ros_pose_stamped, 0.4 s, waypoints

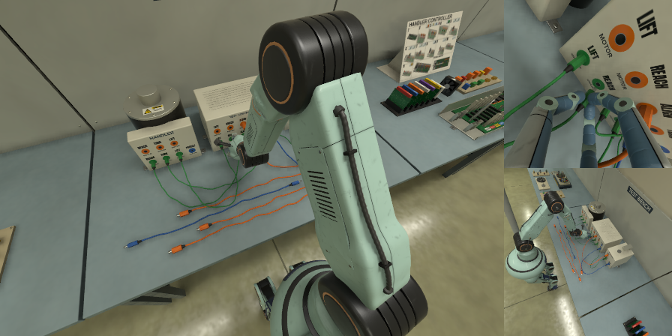R 569 43 59, 77 0 -64, 32 -86 38, 9, tips 0 -14 147, 7 4 145, -11 9 147. Base. Head -22 55. Camera 39 183 670, 53 -21 -82, -38 -93 0
pose: {position: {x: 0.5686, y: 0.0430, z: 0.0592}, orientation: {x: 0.874, y: 0.236, z: 0.411, w: 0.109}}
gripper: {position: 0.0085}
thumb: {thumb_x: 0.0000, thumb_y: -0.0139, thumb_z: 0.1468}
index: {index_x: 0.0072, index_y: 0.0041, index_z: 0.1446}
middle: {middle_x: -0.0112, middle_y: 0.0093, middle_z: 0.1470}
base: {forward: 0.0000, left: 0.0000, turn_left: 0.000}
head: {pan: -0.385, tilt: 0.961}

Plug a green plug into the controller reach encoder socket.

pose: {position: {x: 0.5723, y: 0.0440, z: 0.0611}, orientation: {x: 0.875, y: 0.236, z: 0.408, w: 0.106}}
gripper: {position: 0.0000}
thumb: {thumb_x: 0.0000, thumb_y: -0.0095, thumb_z: 0.1449}
index: {index_x: 0.0077, index_y: 0.0041, index_z: 0.1446}
middle: {middle_x: -0.0080, middle_y: 0.0043, middle_z: 0.1449}
